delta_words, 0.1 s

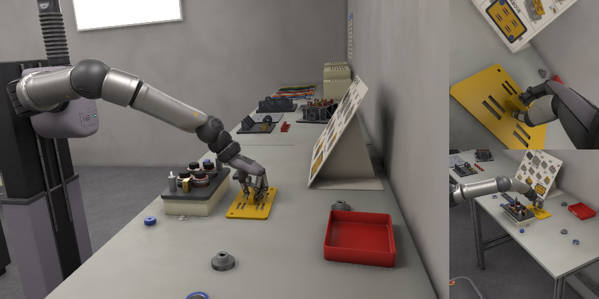R 47 360 889, 0 100 0, 97 0 -26, 9, tips 13 27 105, 20 48 105, 5 48 106, -8 36 47. Base. Camera 380, -2 25 97, 100 8 0

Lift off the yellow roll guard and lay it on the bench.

R down 2 tipaway 0 open 1t500499500i500502500m500501500r500500500 B500500500
